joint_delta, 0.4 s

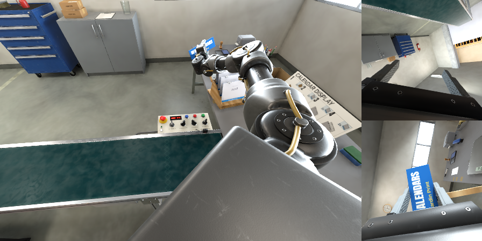R joints 86 62 -124 58 13 -60 4, 640 -830 327, 49 -87 8, -30 -26 -92, 59. L joints 45 30 -37 135 -30 -100 46, 586 222 384, 96 15 -22, -2 85 52, 110. Torso joints 695. Base. Head -46 49. Camera 105 -56 688, 46 -47 -75, -72 -70 0

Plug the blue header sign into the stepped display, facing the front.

R468520489415502612505490
